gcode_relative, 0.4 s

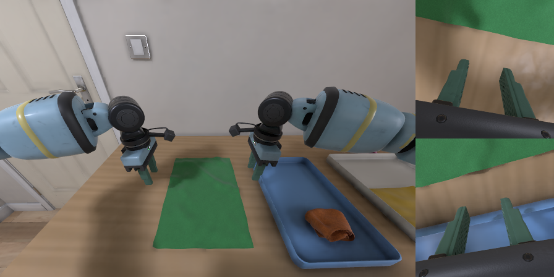R 569 -146 856, 3 7 -100, 100 1 3, 40. L 560 179 847, 3 -5 -100, -100 0 -3, 40. Base. Head 0 32. Camera 249 0 1177, 85 0 -53, 0 -100 0

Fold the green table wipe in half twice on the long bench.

T1 G91 G1 X0.0 Y7.6 Z-3.5 A-0.3 B0.0 C0.0 S39.9
T2 G91 G1 X2.2 Y-7.3 Z-3.1 A0.3 B0.2 C0.4 S39.6
